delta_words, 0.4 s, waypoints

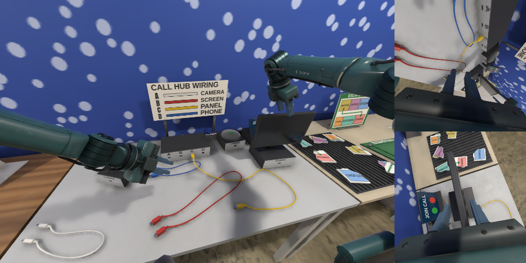R 376 221 523, 50 87 7, 13 0 -99, 46. L -101 338 313, 57 71 41, 30 -65 70, 21. Base. Camera 505, 0 53 85, 100 0 0

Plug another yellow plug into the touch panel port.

R right 25 down 40 away 2 tipaway 0 L right 0
